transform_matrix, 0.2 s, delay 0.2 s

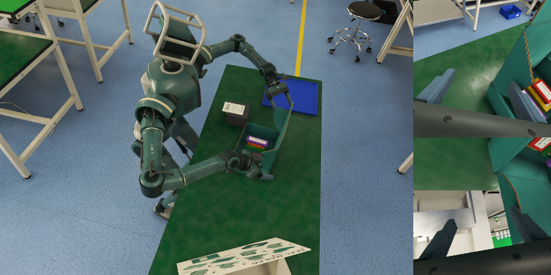R 537 -198 187, 65 49 -58, -61 80 0, 86. L 538 197 187, 64 -50 -58, -62 -79 1, 87. Base. Camera 538 -976 1215, -21 62 -76, 93 36 3
right matrix: -0.465 -0.605 0.647 0.537 -0.350 0.796 0.494 -0.198 -0.813 0.003 -0.582 0.187; gripper: 0.086
left matrix: 0.462 -0.616 0.638 0.538 -0.355 -0.788 -0.503 0.197 0.812 0.006 -0.583 0.187; gripper: 0.087
base: 0.000 0.000 0.000

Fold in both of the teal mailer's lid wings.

right matrix: -0.271 -0.904 0.331 0.545 -0.522 0.427 0.738 -0.147 -0.809 0.027 -0.588 0.190; gripper: 0.065
left matrix: 0.257 -0.910 0.325 0.546 -0.523 -0.414 -0.745 0.150 0.813 0.022 -0.583 0.190; gripper: 0.065
